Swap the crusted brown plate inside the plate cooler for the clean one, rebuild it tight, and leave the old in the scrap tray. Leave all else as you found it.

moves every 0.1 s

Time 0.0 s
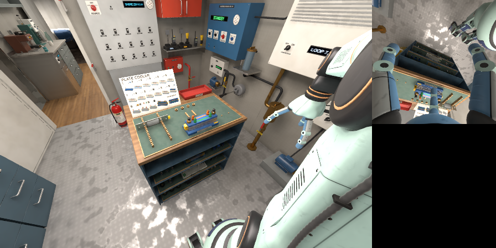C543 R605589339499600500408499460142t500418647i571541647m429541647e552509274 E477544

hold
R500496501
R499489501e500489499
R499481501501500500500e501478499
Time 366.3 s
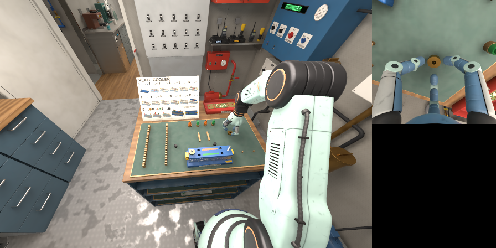C548 R574656376500600499491501600043t500470646i526515646m475515646e563537312 E495549

R500516499
R500511500
hold
hold
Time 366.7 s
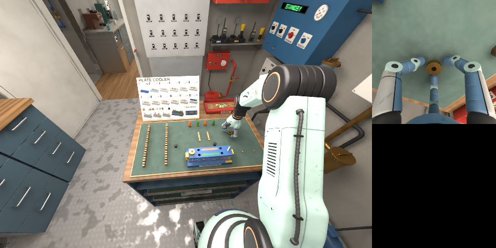C548 R574661376500600499491501600043t500470646i526515646m475515646e563539315 E495549

R500501500m499500501
Ri500500501
Rt500504501i497498501m503498501
Rt500504500m504498500
Rt500505500i496498500m505497500
Rt500506500i495497500m505497500
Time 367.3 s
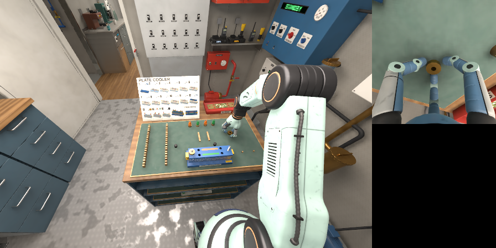C548 R574661376500600499491501600037t500474647i524514647m478513647e563539315 E495549

Ri495497500m504497500
Rt500505500i495498500m505497500
Rt500500499i495497500m501499500
Ri498499500
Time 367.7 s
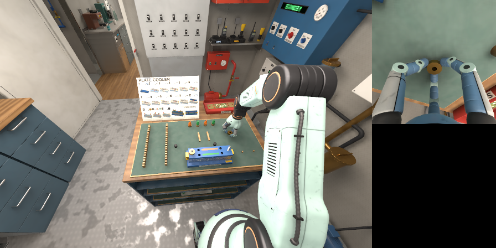C548 R574661376500600499491501600028t500478647i520511647m481511647e563539315 E495549

Rt500508497i492496496m508495496
Rt500515495i485492493m516491492
Rt500518493i480489489m522488488
hold
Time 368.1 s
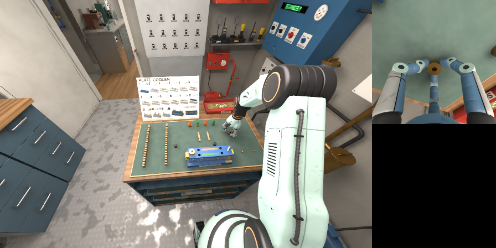C548 R574661376500600499491501600025t500480646i518511646m482511646e563539315 E495549

Ri481488489m521487488
Rm520487488
hold
R500498500
R500485500
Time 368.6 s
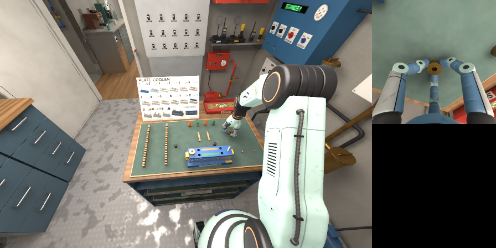C548 R574660376500600499491501600025t500480646i518510646m482511646e563539314 E495549

R500469500
R500459500
R500455500
R500456499
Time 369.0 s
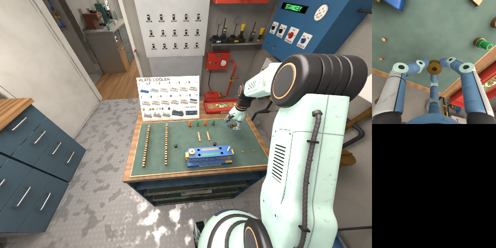C548 R574642376500600500491500600025t500480646i518510646m482511646e562531307 E495549

R499458497
R496465489
R492474478
R486485465
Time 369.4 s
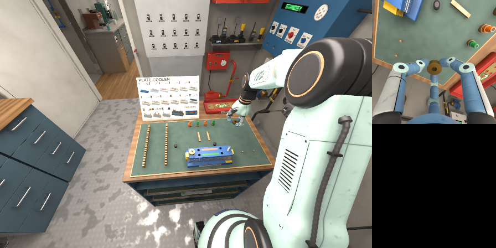C548 R571629369500600500491500600025t500480646i518510646m482511646e560523298 E495549

R482494456
R480498451
R480499450499500501500
R479499449
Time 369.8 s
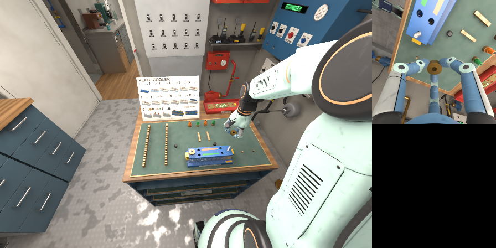C548 R563628347500600500491500600025t500480646i519510646m483511646e556513282 E495549

R481501452
R486506466
R492511481t500516492i480490489m519486489
R497509493
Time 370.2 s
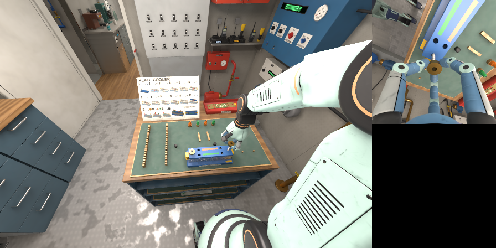C548 R557631334500600499491501600025t500480646i518511646m482510646e554509272 E495549

hold
hold
hold
R500500500
Ri481488489m521488488
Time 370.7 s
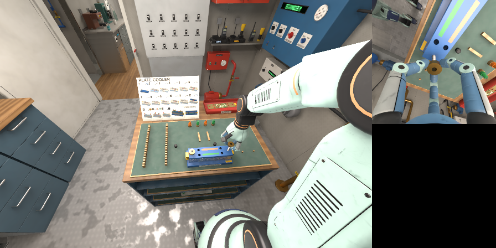C548 R557631334500600499491501600025t500480646i518511646m482510646e554510272 E495549

hold
hold
R499500499
R499501498
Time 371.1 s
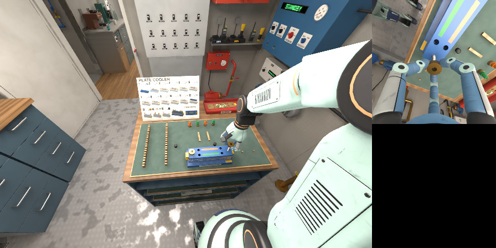C548 R557631334500600499491501600025t500480646i518511646m482511646e554510272 E495549

R499502499
R500504500
R500505500
R500504500
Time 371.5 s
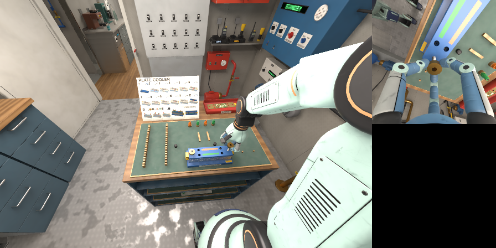C548 R557633334500600499491501600025t500480646i518511646m482511646e554510273 E495549

hold
hold
R500503499500479500500
R501506499500459500500
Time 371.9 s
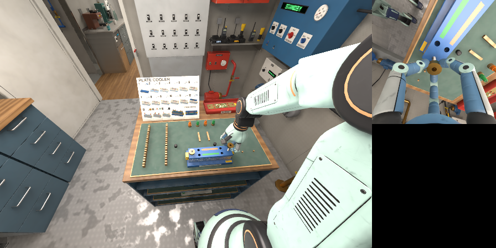C548 R557634334500600499479501598024t500481646i517510645m482510646e554510274 E495549

R501507500500452500500i483489490
R500507500500451500500
R500506500500451500500
R501505500500452500500
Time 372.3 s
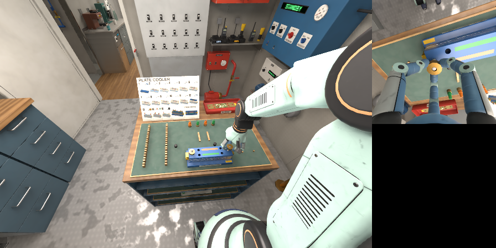C548 R557637334500600499419500559025t500480646i518511646m482510646e554511276 E495549

R501506500500452500500
R501506500500452500500
R501506500500451500500
R500505500500455500500
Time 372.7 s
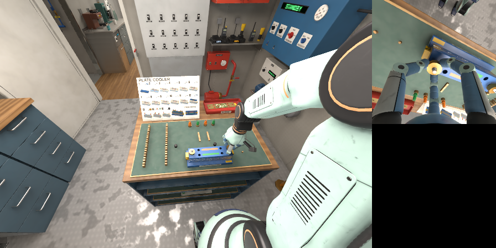C548 R558639334500600499401500490025t500481646i518511646m482511646e554512278 E495549

R500503500500472500500
hold
hold
R501500500500500500500
hold
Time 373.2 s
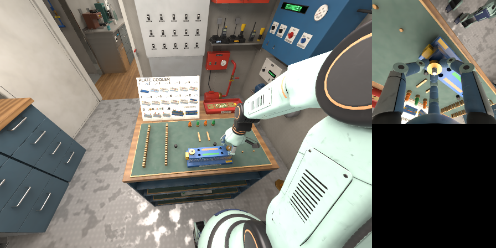C548 R558640334500600499406499465025t500481646i518511646m482510646e554512279 E495549

hold
R501500499500525500500
R500500499500549500500
R500500499500558500500
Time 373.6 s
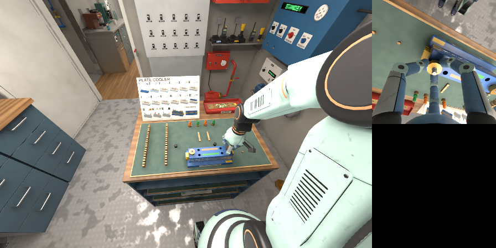C548 R558640334500600499401500511025t500481646i518510646m482511646e554512279 E495549

R500500499500559500500
R499500499500559500500
R499500499500558500500
R499500499500559500500
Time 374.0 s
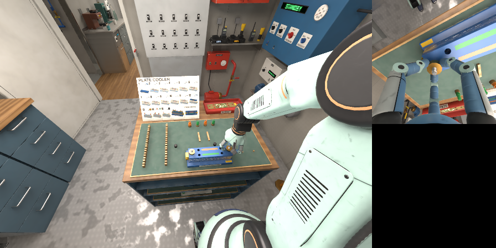C548 R557640334500600500446500584025t500481646i518510646m482511646e554512278 E495549

R498500499500559500500
R498500500500558500500
R498500500500558501500
R498500500500559501500
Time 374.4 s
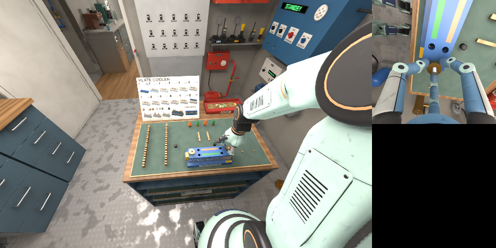C548 R557640334500600499531501595025t500481646i518511646m482511646e554512279 E495549

R498500501500558500500
R498500501500558500500
R498500502500559500500
R499500502500558500500
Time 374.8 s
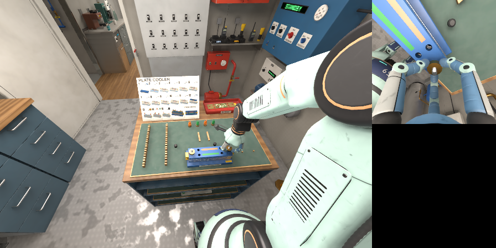C548 R557640334500600499593501537025t500481646i518511646m482511646e554512279 E495549

R499500502501559500500
R499500502501559500500
R500500502500558500500
R500500502500558500500
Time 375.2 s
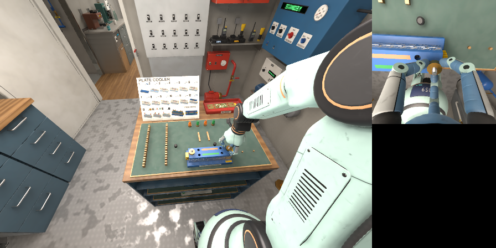C548 R557640334500600499588500452025t500481646i518510646m482511646e554512279 E495549

R500500502500558499500
R501500502500559499500
R501500502501555500500t499515493i480490489m520486487
R501500501501534500500
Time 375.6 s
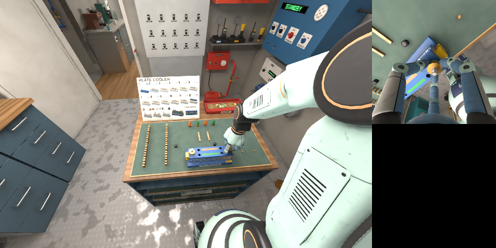C548 R557640335500600499526499403025t500481646i518511646m482511646e554512279 E495549

R501500501500512500500
R501500502500502500500
hold
R500500501t500511495i486491493m516490491
Rt500504499i495497498m506496498
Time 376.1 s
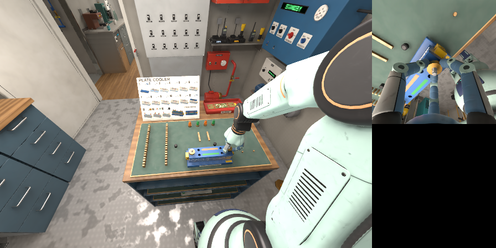C548 R557640335500600499521499402025t500481646i518511646m482511646e554512280 E495549

R501501501500498500500t500499500i501500500m499500500
R501501501500496500500t500497500i503501500m498501500
R500501501500490500500t500495500i504502500m496502500
R500500500500472500500t500491500i507503500m494503499
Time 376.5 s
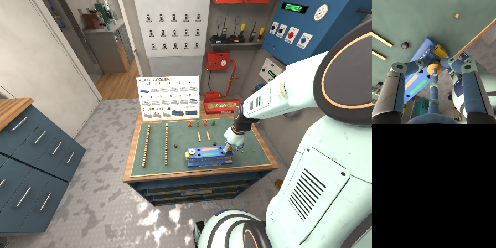C548 R558641335500600499528499404032t500477646i521513646m478513647e554512280 E495549

R500500500500453500500t500493500i505502500m495503499
R500500500500444500500m497502500
R500500500500442500500
R500500500500443500500
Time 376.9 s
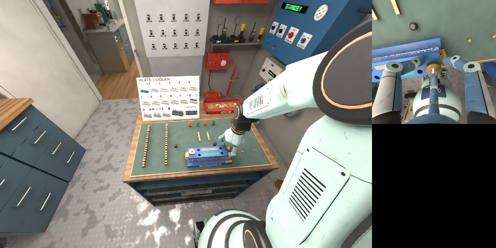C548 R558641335500600499588500452043t500471646i525515646m474515646e554512280 E495549

R500500499500443500500
R500500499500443500500
R500499500500443500500
R500499500500442500500
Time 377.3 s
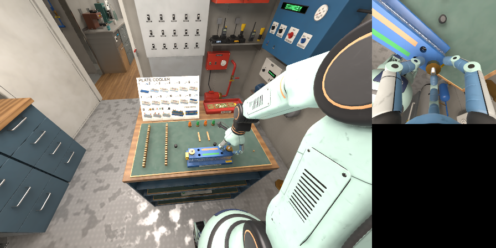C548 R558641335500600500597500525043t500471646i525515646m474515647e554512279 E495549

R500500500500442500500
R500500500499442500500
R500500500499443500500
R500500500500443500500
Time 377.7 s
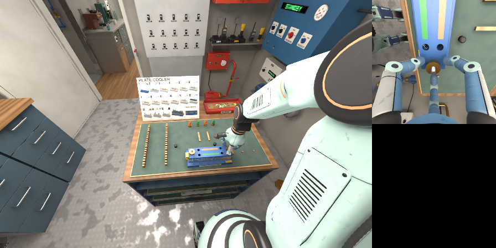C548 R557640335500600499532501595043t500471646i526515646m474515647e554512279 E495549

R500500500500443500500
R500500500500443500500
R500500500499442500500
R500500500499442500500
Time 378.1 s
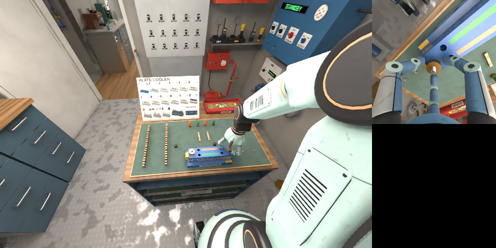C548 R558640335500600499449501586043t500471646i526515646m474515647e554512279 E495549

R500500500500443500500
R500499500500443500500
R500499499500442500500
R499500500500442500500
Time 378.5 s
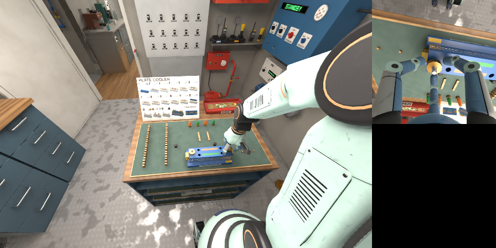C548 R557640334500600499401500516043t500471646i526515646m474515647e554512279 E495549

R500500500500443500500
R500500500500442500500
R500500500500442500500
R500500500500443500500
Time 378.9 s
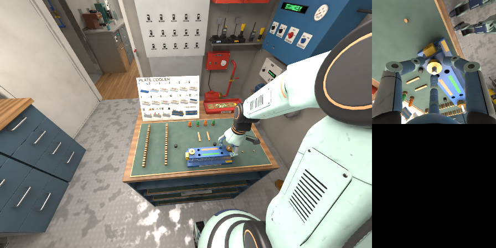C548 R557640334500600499424499435043t500471646i526515646m474515647e554512279 E495549

R500500500500447500500
R500500500500467500500
R500500500500488500500
hold
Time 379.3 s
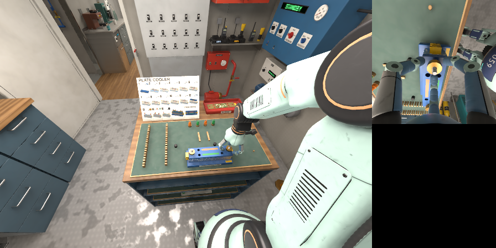C548 R557640334500600499466499406043t500471646i526515646m474515647e554512279 E495549

hold
Rt500504500i497498500m504498500
hold
Rt500504500i497498500m504497500
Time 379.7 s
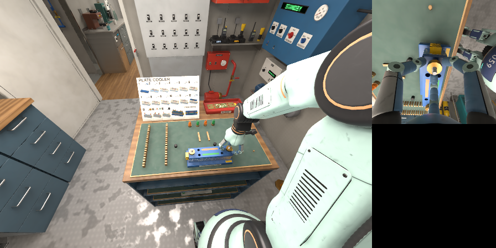C548 R557640334500600499466499406037t500474646i523513646m477514647e554512279 E495549

Rt500504500i497498500m504497500
Rt500504500i497498500m504497500
Rt500504500i497498500m504498500
Rt500504500i497498500m504498500
Rt500502500i500501500m501500500
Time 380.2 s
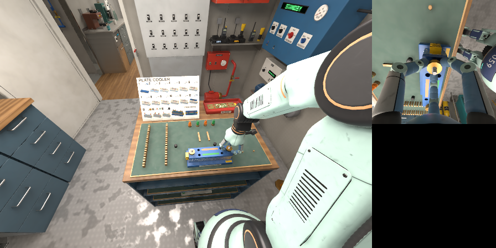C548 R557640335500600499466499406028t500479647i520512646m481511647e554512279 E495549

Rt500505498i493496497m508496496
Rt500511495i485492493m515491492
R500500499500504500500t500515492i480488489m521488488
R500499499500524500500
R500499500500546500500i481490490m519489489
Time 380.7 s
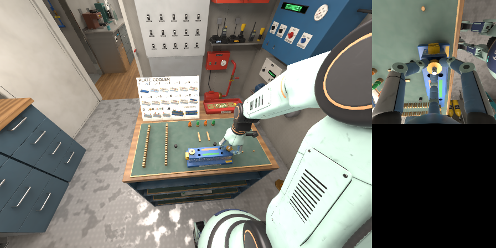C548 R557640334500600499444499417025t500480646i519510646m483510646e554512279 E495549

R500499500500557500500
R500499500500558500500
R500500500500558500500i481491490
R499500500500558500500
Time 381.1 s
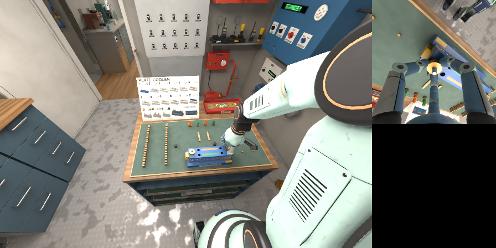C548 R557640334500600499402499479025t500480646i519510646m483510646e554512279 E495549

R499499500500558500500
R499499500500559500500
R499499500500559500500
R499499500500558500500
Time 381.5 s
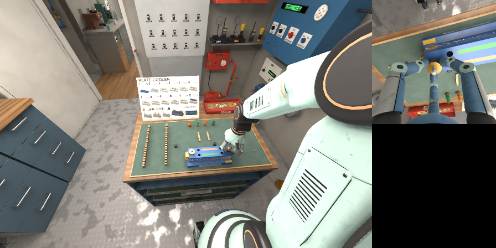C548 R557640334500600499429500570025t500479646i519510646m482510646e554512279 E495549

R499499500500558500500
R499500501500559500500
R499500501500559500500
R500499501500558500500
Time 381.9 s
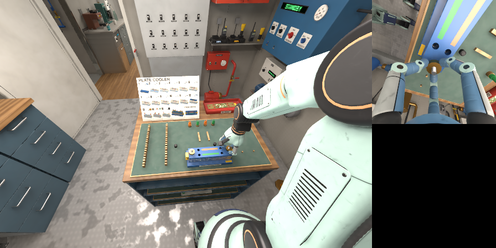C548 R557641334500600499509501600025t500479646i518510645m482510646e554512279 E495549

R500499501500558500500
R499499501501558500500
R500499501501559500500
R500499501500558500500
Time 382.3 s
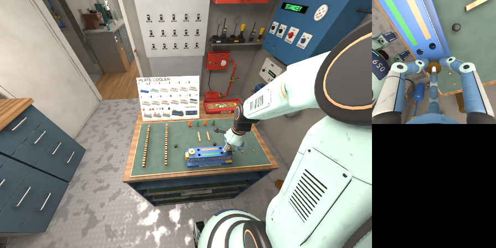C548 R557641334500600499583501556025t500479646i518510645m482510646e554512279 E495549

R500500501500558500500t500515493m518489490
R500500501500558500500
R500499501500558500500
R500499500500559499500
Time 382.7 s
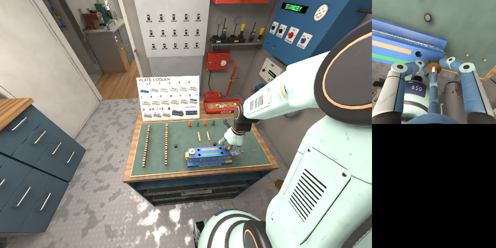C548 R557641334500600499596500473025t500479646i518510645m482509646e554512279 E495549

R500500500500559499500
R500500500500559500500
R500499500501558500500
R500499500500554500500
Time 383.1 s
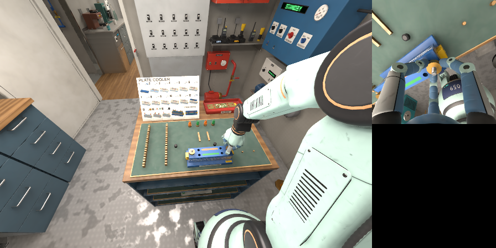C548 R557641334500600499541500409025t500480646i518510645m482509646e554512279 E495549

R500500500500534500500
R500500500500512500500
R500499500
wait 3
Rt500508497i491495496m510494496
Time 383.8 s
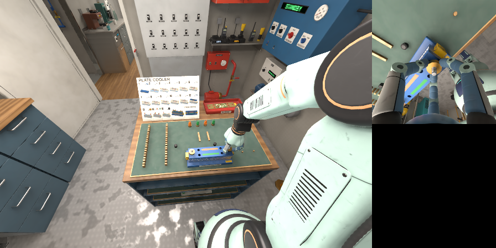C548 R557641334500600499522499402025t500480646i518510646m482509646e554512279 E495549

R500499500500499500500t500501500i499500500m501500500
R500499500500497500500t500498500i502501500m498501500
R500500500500491500500t500496500i503502500m497502500
R500500500500472500500t500493500i505503500m494504500
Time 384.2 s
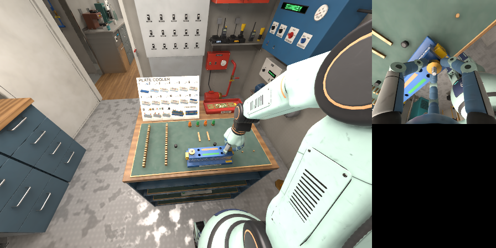C548 R557641334500600499534499406032t500476646i521512646m479511647e554512279 E495549

R500500500500453500500i506503500
R500500500500444500500i504502500
R500500500500442500500
R500500500500443500500
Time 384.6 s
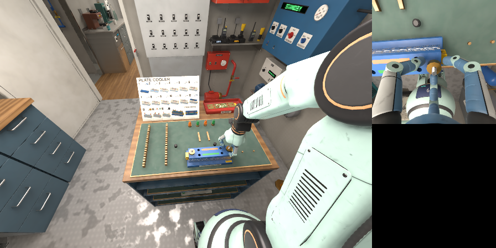C548 R557640334500600499592500461042t500471646i526514646m474514647e554512279 E495549

R500500500500442500500m500501500
R500500500500442500500i500500501
R500500500500442500500
R500500500500443500500t500499500
